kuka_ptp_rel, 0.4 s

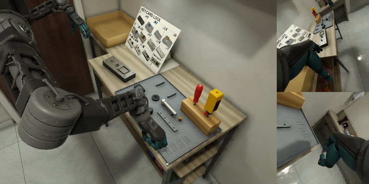R joints 24 90 -62 114 34 -76 104, 346 -567 77, -22 -13 -97, 46 -89 2, 10, tips 17 29 107, 18 64 107, 6 43 74, -10 40 66. L joints -16 42 17 121 77 -85 -51, 376 336 153, 0 0 -100, -43 90 0, 96, tips 15 12 123, 21 -106 124, 4 -106 125, -13 -107 122. Torso joints 418. Base. Camera 93 -871 783, 37 60 -71, 85 -53 -1

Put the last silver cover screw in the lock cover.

R: PTP_REL {A1 0.17, A2 -1.87, A3 1.06, A4 -12.87, A5 5.94, A6 5.67, A7 0.97}
R: GRIP(10.1)
